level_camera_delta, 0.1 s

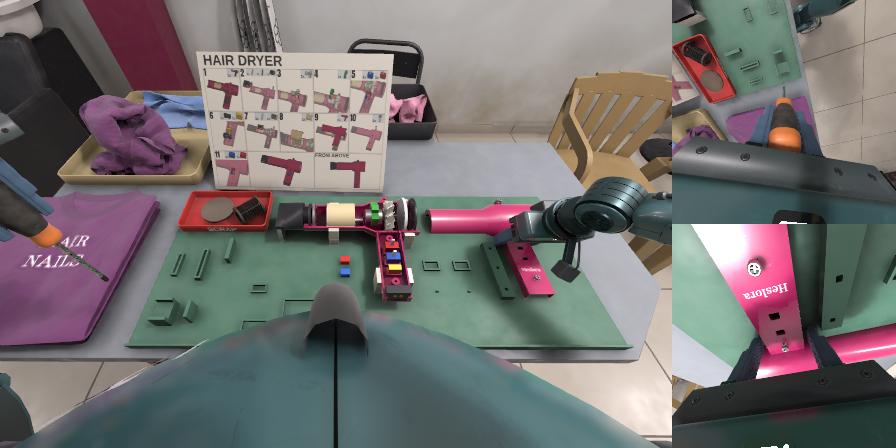R 375 481 340, 0 93 37, -100 0 1, 61. L -332 225 190, 0 100 1, -50 1 -86, 29. Base. Head 0 52. Camera 509, 0 78 62, 100 0 0

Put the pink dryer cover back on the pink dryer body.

R500499500500500500460 L500500500500500500471
